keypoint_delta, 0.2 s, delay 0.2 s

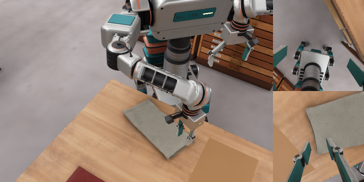R 195 938 596, 0 100 0, -59 0 81, 42. L 386 778 864, 0 100 0, -97 0 -24, 144. Camera 1009, 0 74 67, 100 0 0

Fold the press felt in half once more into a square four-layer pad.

R484497488500500498500500498 L500500500
